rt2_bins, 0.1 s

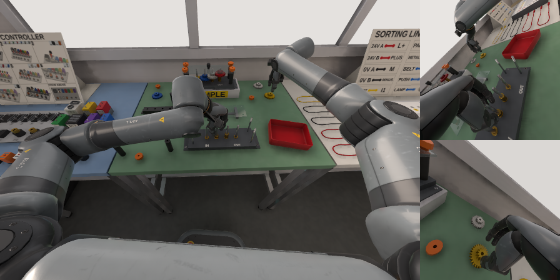R 806 -276 861, -1 0 -100, 100 -10 -1, 33, tips 16 23 124, 26 72 125, 6 72 124, -13 40 67. L 484 0 866, 0 0 -100, -83 56 0, 21, tips 16 -28 123, 25 -66 125, 6 -65 125, -13 -40 66. Base. Camera 126 5 1250, 62 4 -78, 6 -100 0

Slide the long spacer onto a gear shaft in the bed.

0 128 128 128 128 128 128 168 128 128 128 128 128 128 128 128 128 128 128 128 135 131 140 128 128 124 199 128 128 128 128 128 128 128 128 128 128 128 128 128 128 128
